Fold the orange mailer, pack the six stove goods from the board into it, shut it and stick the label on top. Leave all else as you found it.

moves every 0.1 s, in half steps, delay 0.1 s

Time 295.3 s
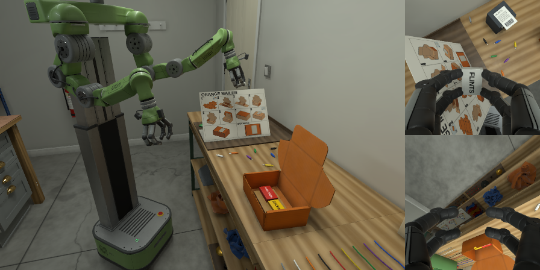C524 R460600449523597488544500590039t519472631i518528631m482528631r482472630e378560490 L551565548537592491465505406028t518521645i518477645m482477645r482521645e464545570

L467502384503536499500
L478498424502524501500
L490498472
hold
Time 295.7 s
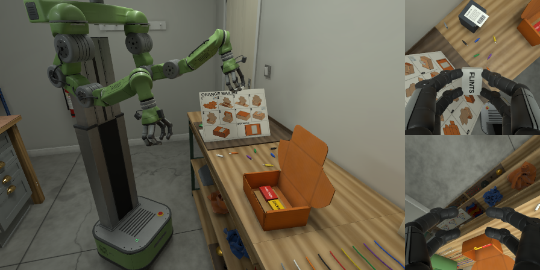C524 R459600449523597488544500590039t519472631i518528631m482528631r482472630e378560490 L547565531535593487450507414028t518521645i518477645m482477645r482521645e462544564

hold
hold
hold
hold
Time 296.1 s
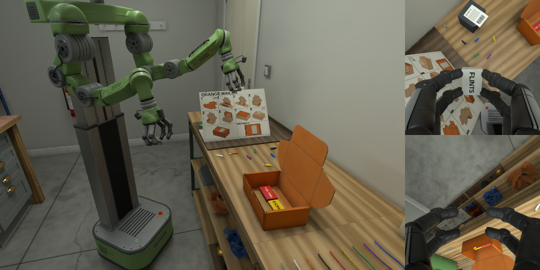C524 R460600449523597488544500590039t519472631i518528631m482528631r482472630e378560490 L547565532535593486450506414028t518521645i518477645m482477645r482521645e462544564

L497498501
L498498503
hold
hold
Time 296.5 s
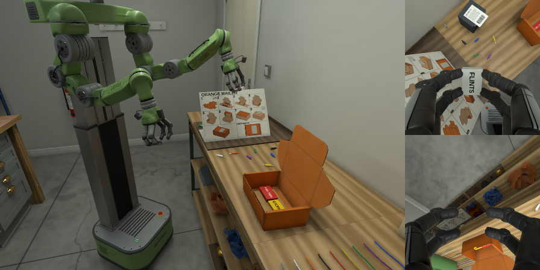C524 R460600449523597488544500590039t519472631i518528631m482528631r482472630e378560490 L547565532535593486450506414028t518521645i518477645m482477645r482521645e462544564

hold
B502500498
B507500492
L498500499 B515499483
B524498473
